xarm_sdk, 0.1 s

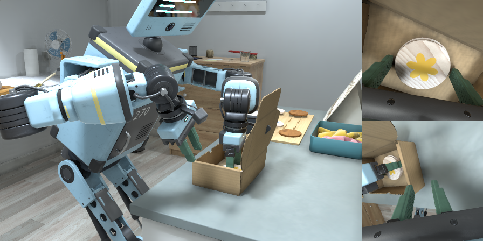R 439 -329 135, 19 45 -87, -5 -88 -47, 30. L 485 -135 22, 0 0 -100, 12 -99 0, 100. Base. Camera 780 -1100 447, -42 87 -27, 90 44 1
right.set_servo_cartesian([439.1, -329.5, 134.5, -151.7, -8.5, -7.9])
right.set_gripper_position(234)
left.set_servo_cartesian([484.8, -134.7, 22.4, -179.9, 0.0, 6.9])
left.set_gripper_position(771)
base.move(0.0, 0.0, 0.0)

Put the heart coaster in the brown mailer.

left.set_servo_cartesian([484.8, -134.7, 43.9, -180.0, 0.0, 6.9])
